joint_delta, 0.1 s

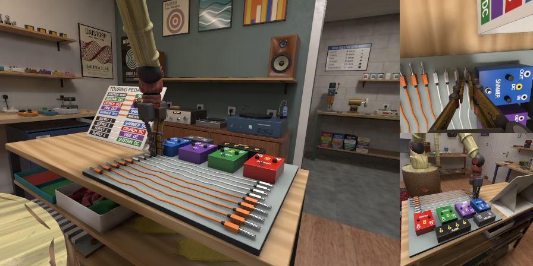R joints -30 34 26 79 -3 38 121, 612 324 34, 7 0 -100, 100 2 7, 9. Torso joints 255. Camera 120 -207 253, 81 55 -20, 57 -82 4

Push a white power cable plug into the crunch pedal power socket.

R499475496512495509505491
